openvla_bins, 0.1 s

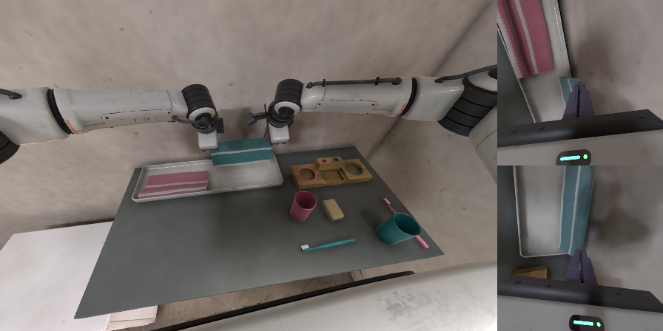R 69 -104 620, -7 17 98, -12 -98 16, 4. L -125 -84 601, -8 17 98, -11 -98 16, 4. Base. Head -11 49. Camera 545, 0 -66 -75

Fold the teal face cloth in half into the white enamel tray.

128 128 128 128 128 128 5 128 128 128 128 128 128 4 128 128 128 128 128
